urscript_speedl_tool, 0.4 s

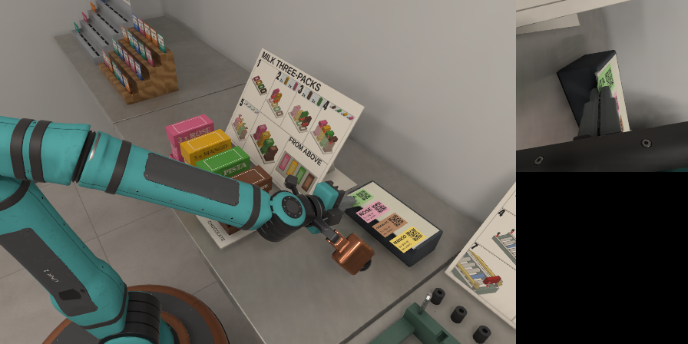R 218 617 623, 78 34 53, 28 -94 19, 0. Base. Camera 694, 0 64 77, 100 0 0

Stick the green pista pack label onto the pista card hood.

speedl(in_tool([0.000, 0.016, 0.003, 0.09, 0.00, 0.00]), a=5)
rq_move(246)
set_base([0.000, 0.000, 0.000])
